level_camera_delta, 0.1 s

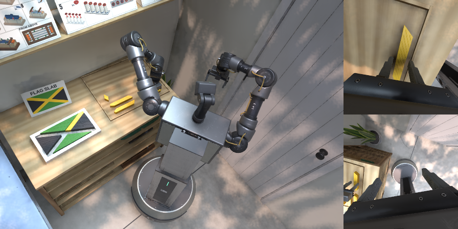R 517 1300 1095, 0 100 0, 93 0 -36, 110. L 129 1524 1139, 0 100 0, 60 0 -80, 40. Base. Camera 1574, 15 84 53, 98 -17 0

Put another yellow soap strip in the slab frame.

R500500500 L499510500 B500500500
